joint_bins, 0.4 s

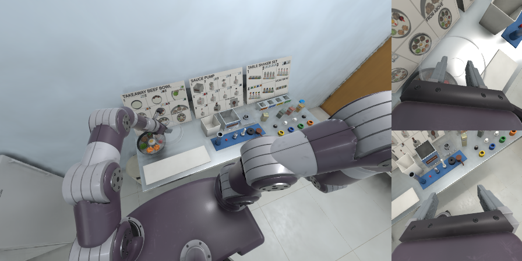R joints 111 7 26 130 78 42 25, 103 -492 301, 58 -32 -75, -47 -88 1, 94. L joints -17 52 24 74 81 25 60, 552 -62 149, 26 -51 -82, -89 -45 0, 45. Torso joints 880. Base. Camera 8 -29 885, 52 -21 -83, -38 -92 0

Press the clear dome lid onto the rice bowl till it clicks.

128 128 128 128 128 128 128 255 160 115 143 137 130 137 102 105 128 128 128 128
